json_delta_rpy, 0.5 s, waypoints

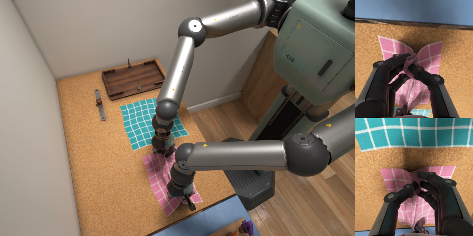R 609 -102 50, -1 0 -100, -100 9 1, 0, tips 0 2 143, 23 17 145, 0 19 146, -23 11 145. L 634 90 50, -1 0 -100, 100 -9 -1, 0, tips 0 -3 141, 23 -14 145, 0 -21 146, -23 -6 145. Base. Camera 806 280 903, -33 -49 -81, -88 47 7

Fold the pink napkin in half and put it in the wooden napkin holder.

{"right": {"position": {"x": -0.8, "y": -0.8, "z": 16.8}, "rotation": {"roll": -0.1, "pitch": -0.2, "yaw": -0.1}, "thumb": {"thumb_x": 0.0, "thumb_y": 6.3, "thumb_z": -3.8}, "index": {"index_x": 0.0, "index_y": -0.4, "index_z": -0.1}, "middle": {"middle_x": 0.0, "middle_y": -7.9, "middle_z": -1.9}, "ring": {"ring_x": 0.0, "ring_y": 0.3, "ring_z": 0.0}}, "left": {"position": {"x": -1.5, "y": 0.1, "z": 16.9}, "rotation": {"roll": 0.0, "pitch": 0.2, "yaw": 0.0}, "grip": 0.01, "thumb": {"thumb_x": 0.0, "thumb_y": -3.5, "thumb_z": -1.9}, "index": {"index_x": 0.0, "index_y": 0.0, "index_z": 0.4}, "middle": {"middle_x": 0.0, "middle_y": 4.0, "middle_z": -1.0}, "ring": {"ring_x": 0.0, "ring_y": 1.6, "ring_z": -0.5}}, "base": {"forward": -0.1, "left": -0.6, "turn_left": 0.0}}
